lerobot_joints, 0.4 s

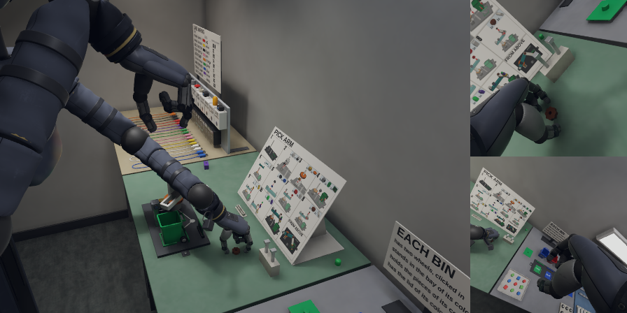R joints 94 69 -44 119 92 -104 37, 420 -301 557, 0 0 -100, 98 19 0, 23, tips 14 21 124, 15 74 125, 6 43 74, -10 40 66, -21 39 59. L joints 45 2 -73 59 11 -56 62, 595 -42 14, 0 0 -100, -100 10 0, 27, tips 15 -18 124, 15 -76 125, 6 -44 75, -10 -40 66, -21 -39 60. Torso joints 818. Base. Camera 426 -872 788, 17 87 -47, 98 -18 1
{"right_j1.pos": 93.7, "right_j2.pos": 69.3, "right_j3.pos": -43.9, "right_j4.pos": 119.0, "right_j5.pos": 92.2, "right_j6.pos": -103.5, "right_j7.pos": 37.2, "right_grip.pos": 24, "right_thumb_x.pos": 14.5, "right_thumb_y.pos": 20.7, "right_thumb_z.pos": 124.1, "right_index_x.pos": 14.8, "right_index_y.pos": 73.6, "right_index_z.pos": 125.1, "right_middle_x.pos": 6.4, "right_middle_y.pos": 43.3, "right_middle_z.pos": 74.0, "right_ring_x.pos": -9.8, "right_ring_y.pos": 39.9, "right_ring_z.pos": 65.7, "right_little_x.pos": -21.1, "right_little_y.pos": 38.7, "right_little_z.pos": 59.3, "left_j1.pos": 44.9, "left_j2.pos": 2.4, "left_j3.pos": -72.9, "left_j4.pos": 59.0, "left_j5.pos": 11.2, "left_j6.pos": -56.2, "left_j7.pos": 62.4, "left_grip.pos": 28, "left_thumb_x.pos": 14.8, "left_thumb_y.pos": -17.6, "left_thumb_z.pos": 124.0, "left_index_x.pos": 15.1, "left_index_y.pos": -75.9, "left_index_z.pos": 125.0, "left_middle_x.pos": 6.2, "left_middle_y.pos": -43.6, "left_middle_z.pos": 74.5, "left_ring_x.pos": -10.0, "left_ring_y.pos": -40.3, "left_ring_z.pos": 66.4, "left_little_x.pos": -21.5, "left_little_y.pos": -39.0, "left_little_z.pos": 60.1, "t1.pos": 818.1, "forward.pos": 0.0, "left.pos": 0.0, "turn_left.pos": 0.0}

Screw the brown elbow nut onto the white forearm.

{"right_j1.pos": 93.7, "right_j2.pos": 69.2, "right_j3.pos": -44.0, "right_j4.pos": 118.9, "right_j5.pos": 92.2, "right_j6.pos": -103.5, "right_j7.pos": 37.2, "right_grip.pos": 24, "right_thumb_x.pos": 14.6, "right_thumb_y.pos": 20.6, "right_thumb_z.pos": 124.2, "right_index_x.pos": 14.8, "right_index_y.pos": 73.3, "right_index_z.pos": 125.1, "right_middle_x.pos": 6.3, "right_middle_y.pos": 43.7, "right_middle_z.pos": 73.4, "right_ring_x.pos": -9.9, "right_ring_y.pos": 40.0, "right_ring_z.pos": 65.7, "right_little_x.pos": -20.8, "right_little_y.pos": 38.6, "right_little_z.pos": 59.2, "left_j1.pos": 44.9, "left_j2.pos": 2.2, "left_j3.pos": -72.9, "left_j4.pos": 58.6, "left_j5.pos": 11.3, "left_j6.pos": -56.1, "left_j7.pos": 62.4, "left_grip.pos": 19, "left_thumb_x.pos": 14.7, "left_thumb_y.pos": -24.4, "left_thumb_z.pos": 124.1, "left_index_x.pos": 15.0, "left_index_y.pos": -70.5, "left_index_z.pos": 125.1, "left_middle_x.pos": 6.1, "left_middle_y.pos": -43.6, "left_middle_z.pos": 74.6, "left_ring_x.pos": -10.1, "left_ring_y.pos": -40.4, "left_ring_z.pos": 65.8, "left_little_x.pos": -21.3, "left_little_y.pos": -39.0, "left_little_z.pos": 60.1, "t1.pos": 818.0, "forward.pos": 0.2, "left.pos": 0.0, "turn_left.pos": 0.0}
